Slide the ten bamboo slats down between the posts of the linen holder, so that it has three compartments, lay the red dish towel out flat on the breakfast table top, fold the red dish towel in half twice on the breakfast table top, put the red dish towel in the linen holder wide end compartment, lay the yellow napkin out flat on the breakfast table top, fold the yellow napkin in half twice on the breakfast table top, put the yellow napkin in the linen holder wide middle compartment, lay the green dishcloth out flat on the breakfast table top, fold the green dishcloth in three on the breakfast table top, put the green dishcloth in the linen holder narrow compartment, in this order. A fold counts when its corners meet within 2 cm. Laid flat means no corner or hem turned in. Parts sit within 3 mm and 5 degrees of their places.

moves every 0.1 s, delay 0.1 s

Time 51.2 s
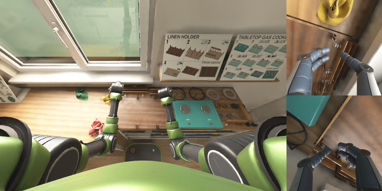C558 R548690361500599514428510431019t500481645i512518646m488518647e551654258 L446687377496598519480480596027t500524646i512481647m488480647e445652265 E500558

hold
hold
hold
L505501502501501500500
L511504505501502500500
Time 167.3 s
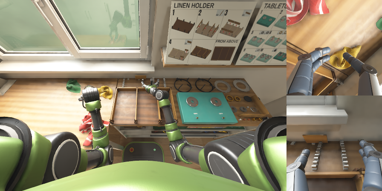C558 R512665390501541591600491503126t500427645i512572647m488572646e551654257 L408657344483597520439474575032t500531646i512482647m488482646e443654248 E500558

R459505512
R460505513
R464507519501499500500
R470510525
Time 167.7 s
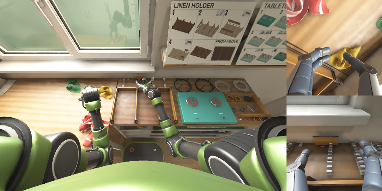C558 R499666394501540592600491503126t500427645i512572647m488572646e547652263 L408657344483597520439474575032t500531646i512482647m488482646e443654248 E500558

R480512532
R490514536
R497516539
R501516539
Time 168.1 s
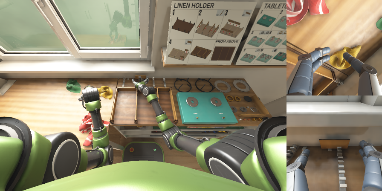C558 R491670403501539592600491503126t500427645i512572647m488572646e542650273 L408657344483597520439474575032t500531646i512482647m488482646e443654248 E500558

R502514534
R501511526
R500506516
hold
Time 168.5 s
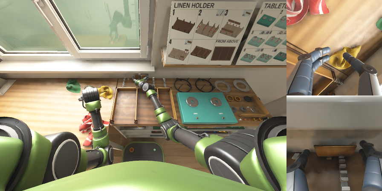C558 R491675415500539592600491503126t500427645i512572647m488572646e539645283 L408657343483597520439474575032t500531646i512482647m488482646e443654248 E500558

hold
R501499500
hold
hold
R503497498
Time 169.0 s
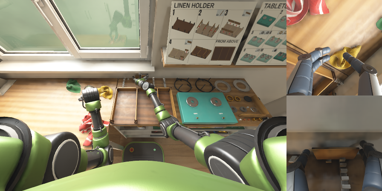C558 R491676417500539592600491503126t500427645i512572647m488572646e539644286 L408657343483597520439474575032t500531646i512482647m488482646e443654248 E500558

R505494498
hold
hold
hold
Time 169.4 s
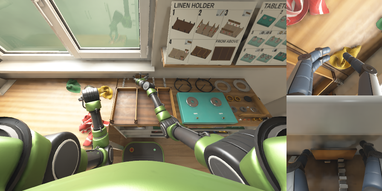C558 R492675417500539592600491503126t500427645i512572647m488572646e539644285 L408657343483597520439474575032t500531646i512482647m488482646e443654248 E500558

hold
Rt500505501i500496500m500495501
Rt500513501i500489500m500487501
Rt500512500i500489499m500487500
Rt500501500i500501500m500499500
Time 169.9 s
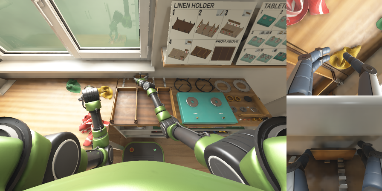C558 R492675417500540592600491503111t500436646i512564647m488564647e539644285 L408657343483597520439474575032t500531646i512482647m488482646e443654248 E500558

Rt500503501i500499501m500498501
Rt500510502i500494502m500492502
Rt500516502i500487502m500487502
Rt500513501i500490501
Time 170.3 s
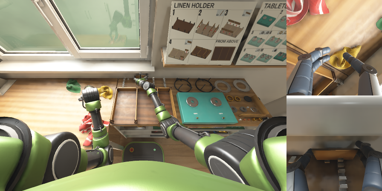C558 R492675417500539592600491503105t500439647i512559648m488563647e539644285 L408657343483597520439474575032t500531646i512482647m488482646e443654248 E500558

Rm500486502
Ri500497500m500483502
Ri500497500m500482502
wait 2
R501496499501500500500
R502493499502500500500
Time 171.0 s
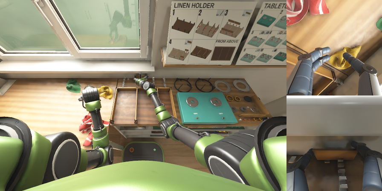C558 R492675417500539592600491503099t500441646i512550649m488564647e539644285 L408657343483597520439474575032t500531646i512482647m488482646e443654248 E500558

R502489499504500500500
R501487498506500500500
R501485498507500500500
R501486497508500500500
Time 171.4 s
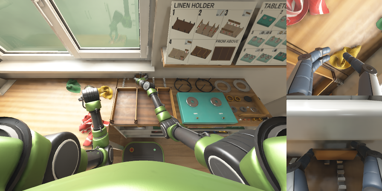C558 R493672417500536593600491503098t500441646i512550649m488564646e540645284 L408657343483597520439474575032t500531646i512482647m488482646e443654248 E500558

R501489494
R501492488504500500500
R500494481501500500500
R501495474499500500500
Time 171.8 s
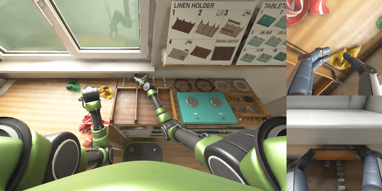C558 R493668415500530595600491503098t500441646i512550649m488564646e540646281 L408657343483597520439474575032t500531646i512482647m488482646e443654248 E500558

R502492469497500500500
R505487467496500500500
R508481465495500500500
R510477464494500500500
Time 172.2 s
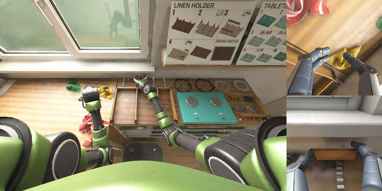C558 R493666407500532595600491503098t500441646i512550649m488564646e543649274 L408657343483597520439474575032t500531646i512482647m488482646e443654248 E500558

R513474462494500500500
R515475462
R513481471
hold
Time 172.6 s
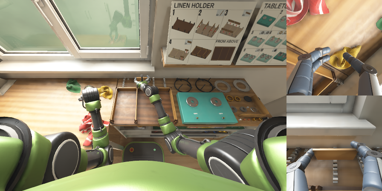C558 R496659395500538592600491504098t500441646i512550649m488564646e546652265 L408657344483597520439474575032t500531646i512482647m488482646e443654248 E500558

hold
hold
hold
hold
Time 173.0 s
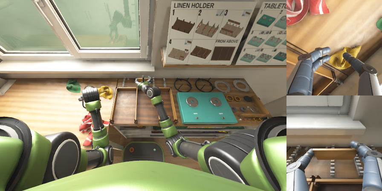C558 R498657392500539592600491504098t500441646i512550649m488564646e547653262 L408657344483597520439474575032t500531646i512482647m488482646e443654248 E500558

B498497500
R501499499499500500500 B493490500
R501499498 B485479500
B477468499
